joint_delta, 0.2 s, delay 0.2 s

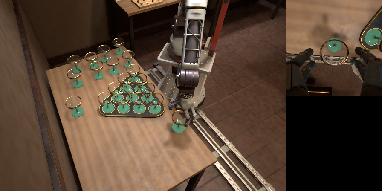R joints -17 31 115 0 34 140, 771 144 124, 0 0 -100, -55 -83 0, 103, tips 18 -60 147, 18 60 147, -18 60 147, -18 -60 147. Torso joints 380. Base. Camera 1377 217 927, -61 -28 -75, -39 92 -2

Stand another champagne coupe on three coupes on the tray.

R500529507500464499501i500500500m500500500r500500500
